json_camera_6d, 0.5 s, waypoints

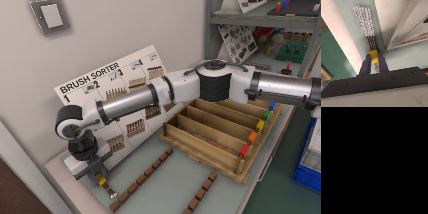R -185 216 562, 10 81 58, 70 -47 53, 20. Base. Camera 1308, -10 -81 -58
{"arm": {"position": [-0.185, 0.216, 0.562], "rotation": [-0.705, -0.353, 0.615, 0.702, -0.471, 0.535], "gripper": 0.020}, "base": [0.000, 0.000, 0.000]}

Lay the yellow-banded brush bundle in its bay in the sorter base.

{"arm": {"position": [-0.189, 0.142, 0.504], "rotation": [-0.705, -0.353, 0.615, 0.702, -0.470, 0.535], "gripper": 0.000}, "base": [0.000, 0.000, 0.000]}
